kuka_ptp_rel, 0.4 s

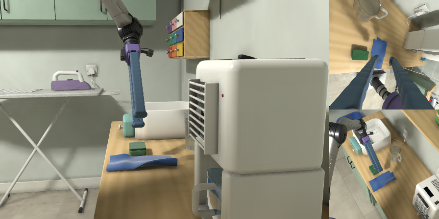R joints 45 57 78 -27 72 -124, 386 -605 163, -59 -4 -81, -81 -7 59, 58. Torso joints 205. Camera -682 -554 357, 98 -13 -16, -14 -99 -1

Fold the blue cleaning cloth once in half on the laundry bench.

PTP_REL {A1 11.12, A2 -4.86, A3 7.17, A4 6.42, A5 -16.37, A6 -9.00}
